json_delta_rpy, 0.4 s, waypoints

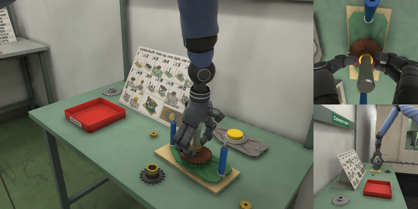R 228 -793 67, 1 0 -100, -74 68 0, 46, tips 0 -35 159, 15 34 160, -15 33 160. Base. Camera -477 -731 562, 90 8 -44, 9 -100 0

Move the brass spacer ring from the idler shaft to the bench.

{"arm": {"position": {"x": 0.0, "y": -0.2, "z": -0.1}, "rotation": {"roll": 0.0, "pitch": 0.5, "yaw": -0.5}, "grip": 0.14, "thumb": {"thumb_x": 0.0, "thumb_y": 13.1, "thumb_z": 0.0}, "index": {"index_x": 0.0, "index_y": -14.3, "index_z": 0.0}, "middle": {"middle_x": 0.0, "middle_y": -14.3, "middle_z": 0.0}}, "base": {"forward": 0.0, "left": -0.1, "turn_left": 0.0}}
